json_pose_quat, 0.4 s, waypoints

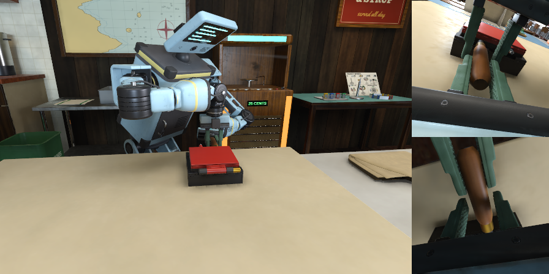R 420 -157 50, 0 0 -100, 74 67 0, 38. L 397 -131 47, 68 -74 0, -73 -67 13, 25. Base. Camera 901 -883 373, -55 77 -32, 81 59 0
{"right": {"position": [0.420, -0.157, 0.050], "rotation": [0.002, 0.405, 0.914, 0.001], "gripper": 0.038}, "left": {"position": [0.397, -0.131, 0.047], "rotation": [0.325, 0.666, -0.242, 0.627], "gripper": 0.025}, "base": [0.000, 0.000, 0.000]}

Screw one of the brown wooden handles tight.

{"right": {"rotation": [0.001, 0.406, 0.914, 0.001]}, "left": {"position": [0.398, -0.131, 0.047], "rotation": [0.137, 0.572, -0.417, 0.693], "gripper": 0.021}}
